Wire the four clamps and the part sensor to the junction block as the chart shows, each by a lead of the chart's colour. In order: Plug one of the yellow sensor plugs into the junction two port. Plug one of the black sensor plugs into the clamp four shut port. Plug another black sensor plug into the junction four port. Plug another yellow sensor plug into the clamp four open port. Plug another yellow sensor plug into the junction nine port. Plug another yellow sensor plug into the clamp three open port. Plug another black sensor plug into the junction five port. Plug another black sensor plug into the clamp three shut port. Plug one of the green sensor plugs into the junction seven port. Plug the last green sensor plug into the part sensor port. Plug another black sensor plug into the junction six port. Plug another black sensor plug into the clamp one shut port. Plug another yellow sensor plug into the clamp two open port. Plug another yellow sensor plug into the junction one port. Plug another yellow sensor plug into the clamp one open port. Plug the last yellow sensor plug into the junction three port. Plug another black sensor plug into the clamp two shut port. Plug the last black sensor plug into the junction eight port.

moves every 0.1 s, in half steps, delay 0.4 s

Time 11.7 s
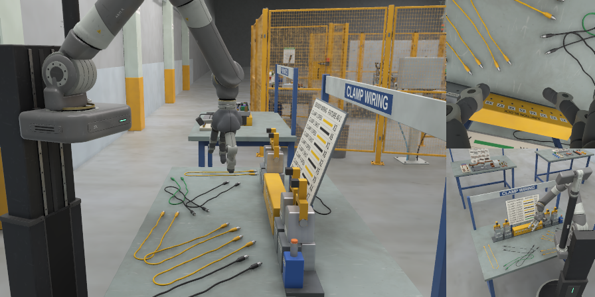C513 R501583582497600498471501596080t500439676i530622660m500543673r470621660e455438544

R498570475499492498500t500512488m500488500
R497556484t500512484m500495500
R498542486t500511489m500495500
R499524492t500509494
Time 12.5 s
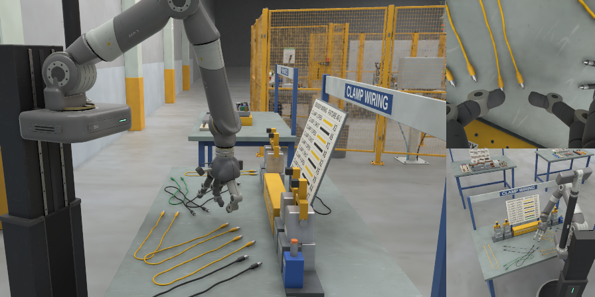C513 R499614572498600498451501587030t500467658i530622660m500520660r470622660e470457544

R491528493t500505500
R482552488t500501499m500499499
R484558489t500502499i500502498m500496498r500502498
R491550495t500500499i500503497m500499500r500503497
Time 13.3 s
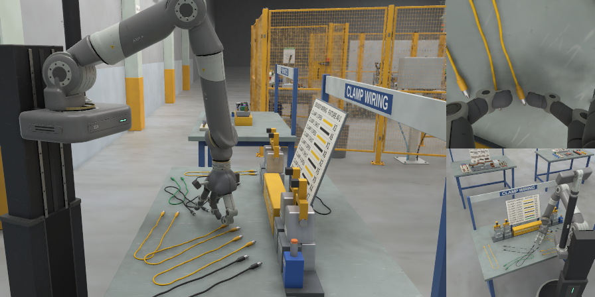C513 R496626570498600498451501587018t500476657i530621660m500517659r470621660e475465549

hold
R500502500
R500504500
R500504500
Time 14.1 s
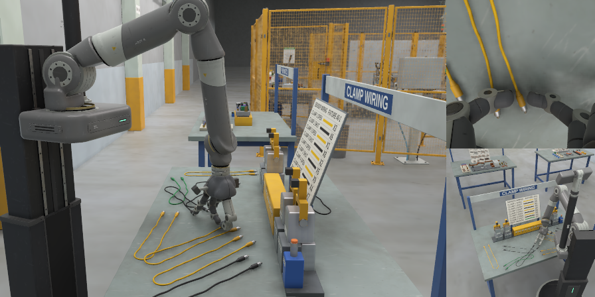C513 R496628570499600498451501587018t500478658i530624658m500519660r470624658e476467550

R498504501
R498504501
R500506500
hold
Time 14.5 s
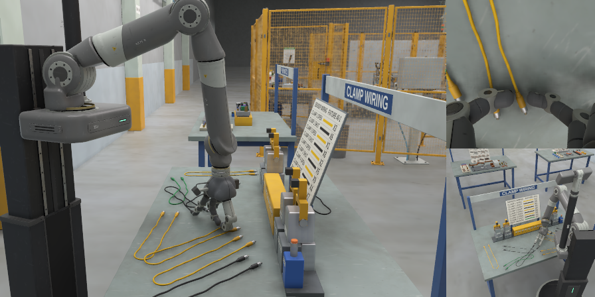C513 R496629570499600498451502587018t500478658i530624658m500519660r470624658e476468551

R500504500i500498501
R500506500
R500506500i500502498
R500500500
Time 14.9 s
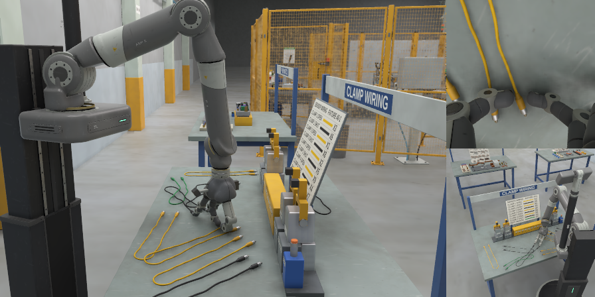C513 R496630570499600498451501587018t500478658i530624658m500519660r470624658e477468551

Ri500505495
Ri500506495
hold
hold
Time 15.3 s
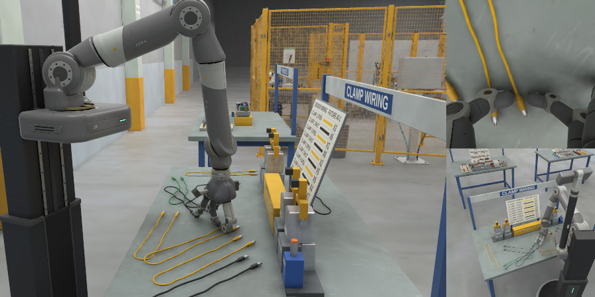C513 R496630570499600498451501587018t500478658i530621660m500519660r470624658e477468551

R500500500i500502498
hold
hold
hold
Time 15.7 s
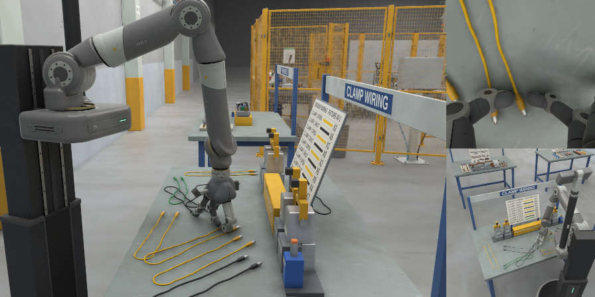C513 R496630570499600497451502587018t500478658i530624658m500519660r470624658e477468551

Ri500503497
hold
hold
Rt500499500
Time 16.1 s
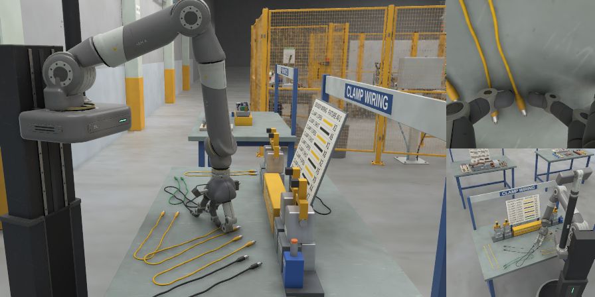C513 R496630570499600497451502587018t500478658i530622659m500519660r470624658e477468551

hold
hold
hold
hold
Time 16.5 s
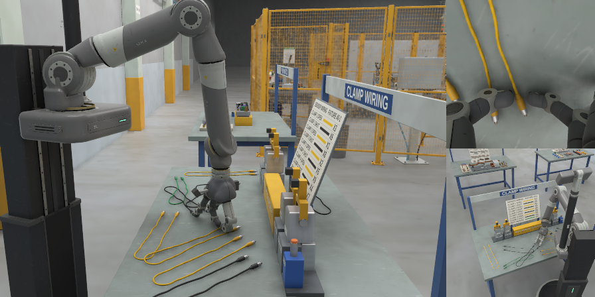C513 R496630570499600497451502587018t500478658i530622659m500519660r470624658e477468551

hold
hold
Rt500500501
hold
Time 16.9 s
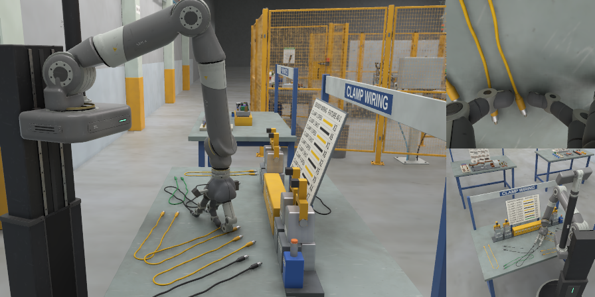C513 R496630570499600497451502587019t500478658i530622659m500519660r470624658e477468551

hold
hold
hold
Rt500501500
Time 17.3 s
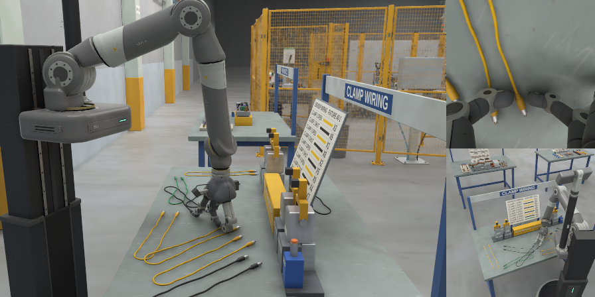C513 R496630570499600497451502587018t500478658i530622659m500519660r470624658e477468551

hold
hold
hold
hold
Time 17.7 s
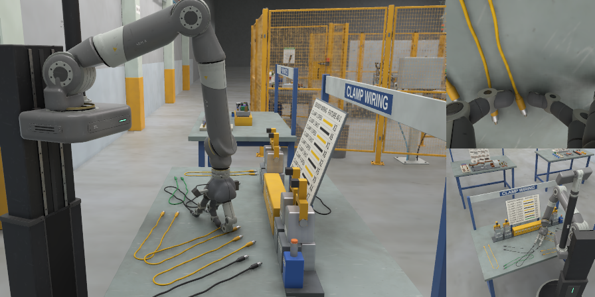C513 R496630570499600497451502587018t500478658i530622659m500519660r470624658e477468552

R497500499500506500500
R496500495500516500500
R496500495500514500500
R499502498t500499499
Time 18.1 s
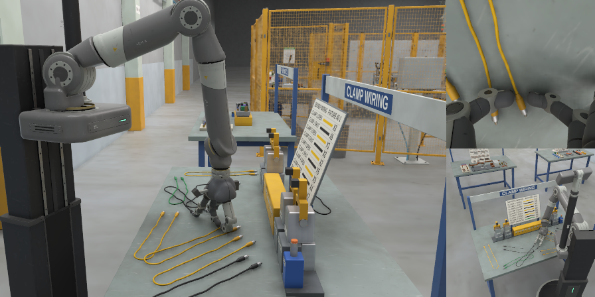C513 R496630570499600497451502587018t500478658i530622659m500519660r470624658e477468551

R500504500
R500504500
R500500500
Rt500499501m500501501
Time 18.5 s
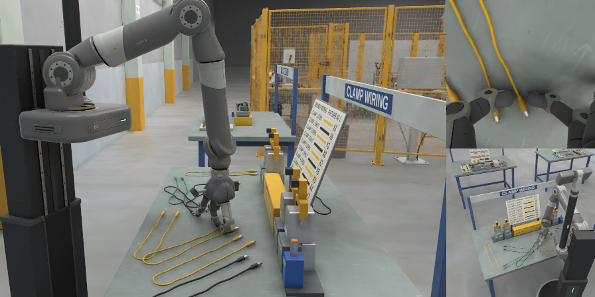C513 R496630569499600497458502591017t500479658i530622659m500519660r470624658e477468553

hold
hold
hold
hold
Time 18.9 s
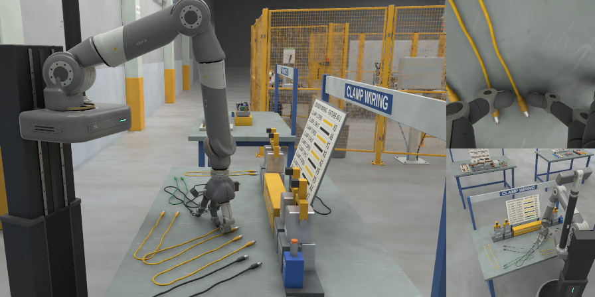C513 R496630569499600497458502591018t500478657i530622659m500519660r470624658e477468553

Rt500504500i500502498m500496500
Rt500505500m500495500
Rt500505500m500495500
Rt500504500i500503497m500495500
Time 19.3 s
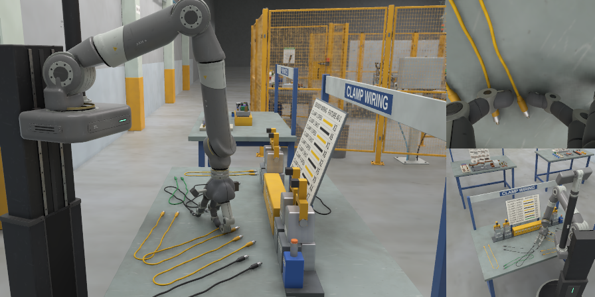C513 R496630569499600497458502591019t500478658i530622659m500519660r470624658e477468553

Rt500504500m500495500
Rt500504500m500495500
Rt500504500m500501500
Rt500501499i500503497m500497499
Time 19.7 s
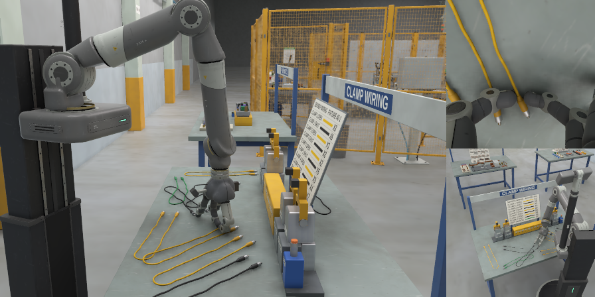C513 R496630569499600497458502591009t500482658i530621660m500514660r470624658e477468553

Rt500502498i500500499m500494497r500498502
Rt500502498i500498502r500495504
Ri500496503r500493506
Ri500496503r500494505
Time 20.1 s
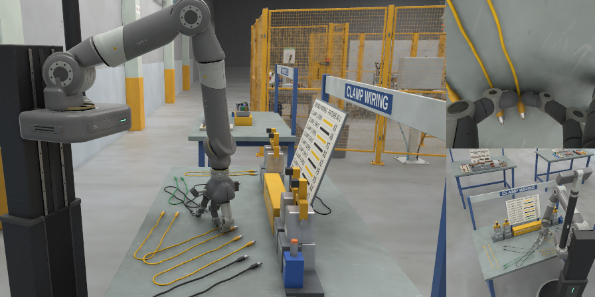C513 R496630569499600497458502591003t500485658i530621660m500512660r470624658e477468553

Rt500502499i500496503r500494505
Rr500496503
hold
hold
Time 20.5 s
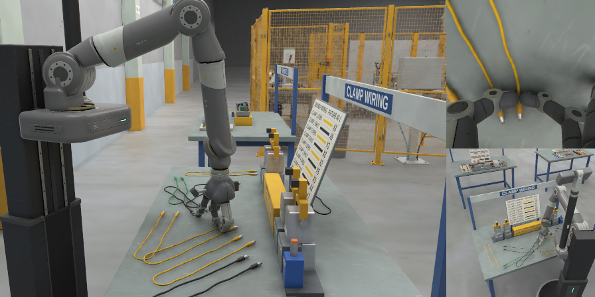C513 R496630570498600498458501591000t500485657i530618663m500508659r470619662e477468552

hold
R500502496
hold
hold
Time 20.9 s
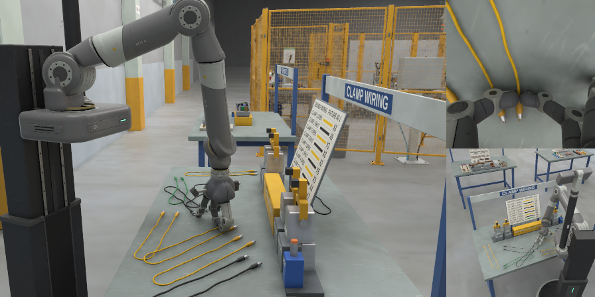C513 R496629570498600499458500591000t500485657i530616665m500508659r470616665e477468550

hold
hold
hold
R501500497
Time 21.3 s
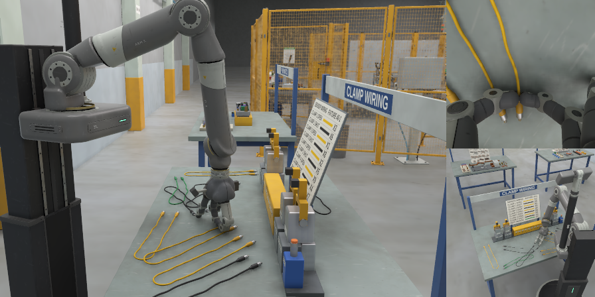C513 R496629570498600499458500591000t500485657i530615665m500508659r470615665e476468550

R502484499
R503464503
R507446521497504499500
R509436540498508501500i500502498m500498499r500502498
R514442563498512501500m500497499
R520456585500516500500i500502498r500502499
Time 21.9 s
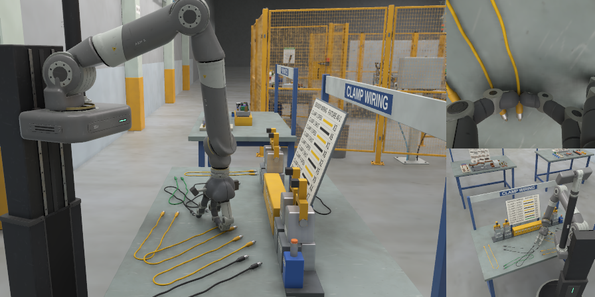C513 R496627569498600498458501591000t500485657i530612667m500508659r470612667e475465550

R524472601500520500500t500503499i500503498m500496498r500503498
R524482605501524502500i500503498m500495498r500502499
R524492605501524502500t500504499i500503498m500494497r500499500
R524498605500522500500t500504498i500501499r500498501
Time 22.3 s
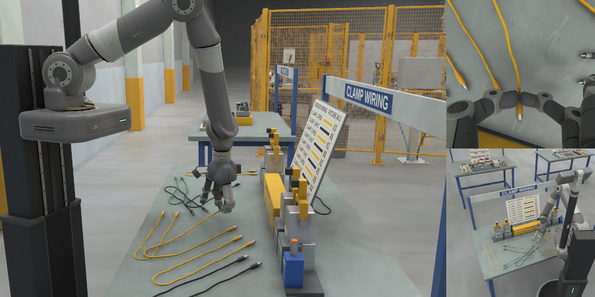C513 R499614580499600498465502594000t500486657i530609670m500508659r470609669e471457554

R526502606500520500500t500505498i500500499m500493496r500499501
R527506602500518500500
R534514583502514499500i500502499r500502498
R538520562502508499500
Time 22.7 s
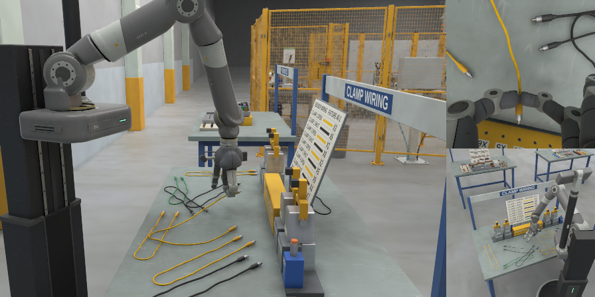C513 R505611604497600498482501598000t500486657i530609670m500508660r470608670e472460567

R539524535r500499501
R537522515t500504498m500494497r500494503
R522514506t500502499m500496498r500495503
R507504501501500497500i500503498m500497498r500499500
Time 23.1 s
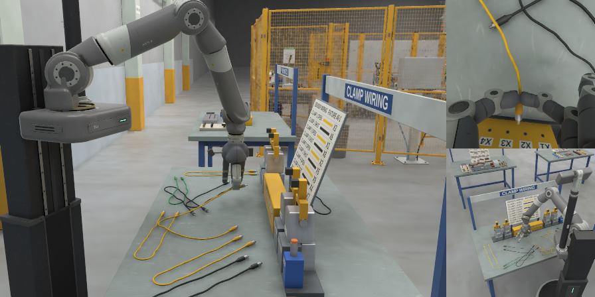C513 R512613624497600498495502600000t500487657i530605672m500508660r470607671e474469578

Ri500505497r500501499
Ri500505496r500502499
Ri500505496r500502499
Rr500502499
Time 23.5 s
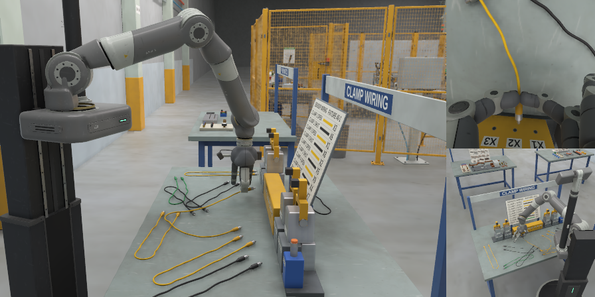C513 R518617628497600498495501600000t500486658i530607671m500508660r470603673e476475579

hold
Ri500506496r500502498
hold
hold
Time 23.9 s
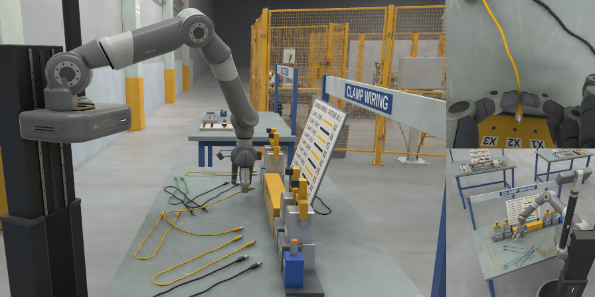C513 R518617628498600499495501600000t500487658i530609670m500508660r470605671e476474579

hold
hold
R512508497
R522514495
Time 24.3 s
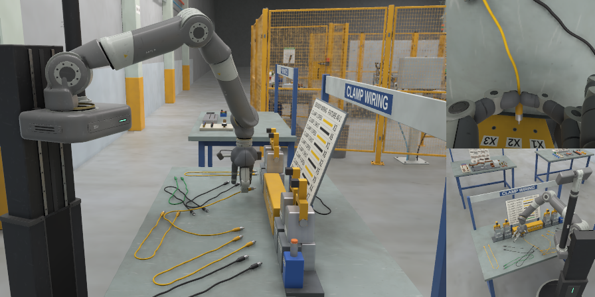C513 R518617628498600499495501600000t500487658i530613667m500508660r470607670e476474579

R524516494
R520514496
R512508497
hold
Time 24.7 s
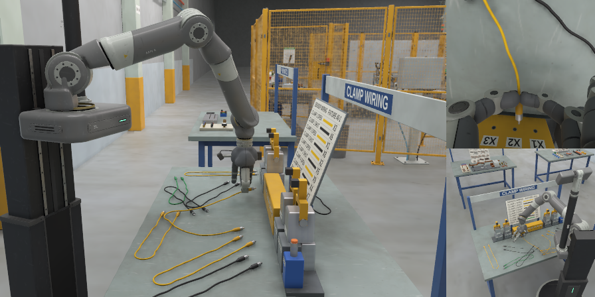C513 R520618627498600499495501600000t500487658i530614666m500508660r470607670e477477579

hold
hold
hold
hold
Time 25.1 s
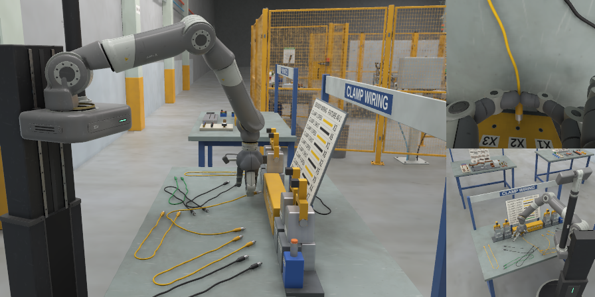C513 R524621626497600499495501600000t500487658i530614666m500508660r470607670e478480579

hold
hold
hold
hold
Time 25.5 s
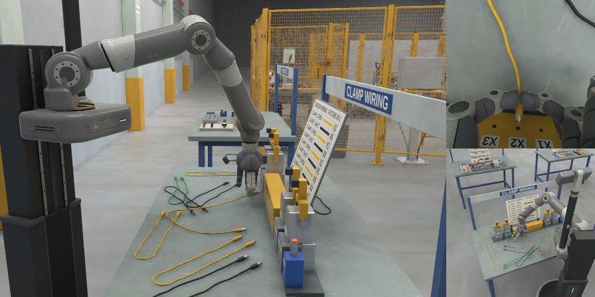C513 R524621626498600499495501600000t500487658i530614666m500508660r470607670e478480579

hold
Rt500503498m500495497
R506498499t500505497i500499500m500491495r500497502
R510498498t500506497i500497502r500493504
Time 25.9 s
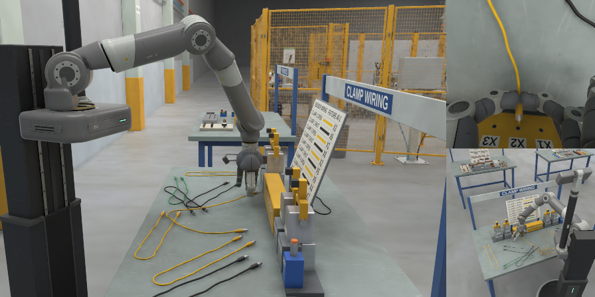C513 R524621626498600499495501600000t500487658i530614666m500508660r470607670e478480579

R512502497i500497502r500492504
R511502500i500499500m500491495r500492504
R509502500r500494503
R506502499
